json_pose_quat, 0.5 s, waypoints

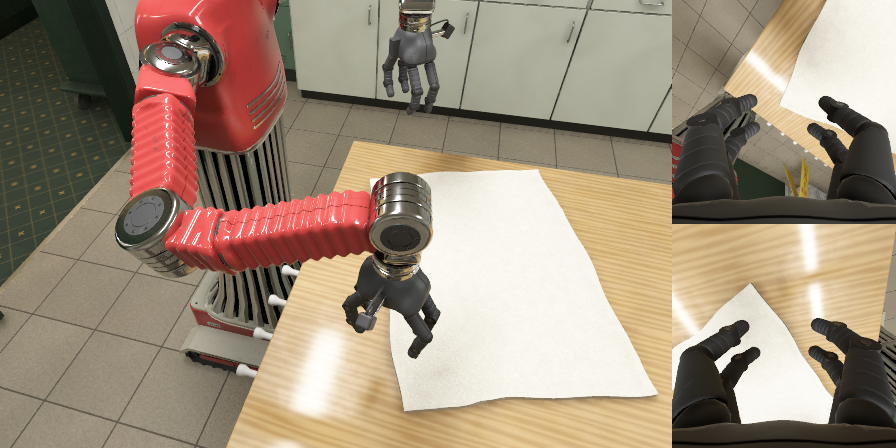R 506 -536 1024, -1 0 -100, -97 23 1, 69, tips 18 -46 147, 18 38 147, -18 38 147, -18 -38 147. L 444 -41 1109, 0 0 -100, 66 -75 0, 68, tips 18 46 147, 18 -38 147, -18 -38 147, -18 38 147. Camera 550 -923 1641, -21 67 -72, 96 27 -3
{"right": {"position": [0.506, -0.536, 1.024], "rotation": [0.001, 0.619, -0.785, -0.003], "gripper": 0.069, "thumb": [0.018, -0.046, 0.147], "index": [0.018, 0.038, 0.147], "middle": [-0.018, 0.038, 0.147], "ring": [-0.018, -0.038, 0.147]}, "left": {"position": [0.444, -0.041, 1.109], "rotation": [0.000, -0.935, -0.354, 0.000], "gripper": 0.068, "thumb": [0.018, 0.046, 0.147], "index": [0.018, -0.038, 0.147], "middle": [-0.018, -0.038, 0.147], "ring": [-0.018, 0.038, 0.147]}}

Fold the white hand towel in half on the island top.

{"right": {"position": [0.517, -0.545, 1.017], "rotation": [0.000, 0.694, -0.720, -0.001], "gripper": 0.050, "thumb": [0.018, -0.033, 0.147], "index": [0.018, 0.032, 0.147], "middle": [-0.018, 0.032, 0.147], "ring": [-0.018, -0.032, 0.147]}, "left": {"position": [0.430, -0.062, 1.079], "rotation": [0.002, -0.854, -0.520, 0.000], "gripper": 0.050, "thumb": [0.018, 0.033, 0.147], "index": [0.018, -0.033, 0.147], "middle": [-0.018, -0.033, 0.147], "ring": [-0.018, 0.033, 0.147]}}
